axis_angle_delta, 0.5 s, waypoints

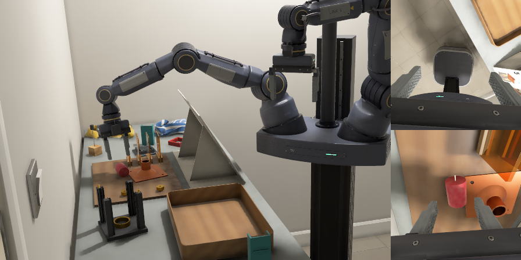R 415 -663 89, 11 18 -98, -78 63 3, 58. L 446 2 354, 0 0 -100, 0 -100 0, 110. Base. Camera 1810 391 700, -85 -44 -30, -45 89 -6

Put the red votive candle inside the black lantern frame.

right position: -0.4 0.1 -5.5; rotation: 0.36 0.93 -0.07 0.6
left position: 0.0 0.0 0.0; rotation: -0.72 -0.69 0.02 0.1
base: 0.0 0.0 0.0
